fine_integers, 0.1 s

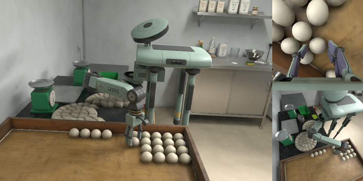R 203 492 48, 0 0 -100, 71 71 0, 64. Base. Camera 216 1521 717, -1 -93 -36, -100 -1 6
20316,49190,4815,-12028,-29017,45,6352,0,0,0

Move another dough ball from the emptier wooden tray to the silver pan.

20316,49189,4015,-12025,-29010,31,6350,2,-1,0
